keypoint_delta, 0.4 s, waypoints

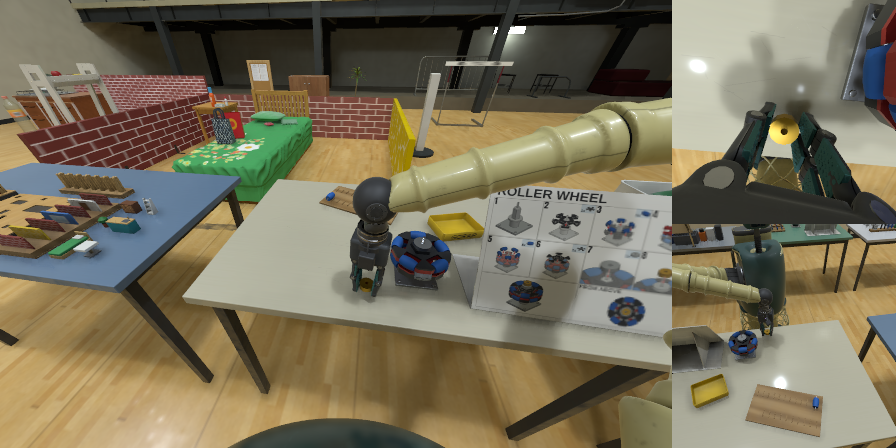R 76 445 358, 1 100 0, 95 -1 -33, 33. Base. Camera 493, 0 60 80, 100 0 0

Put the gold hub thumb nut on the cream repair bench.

R497529497508499503488499502 B500500500
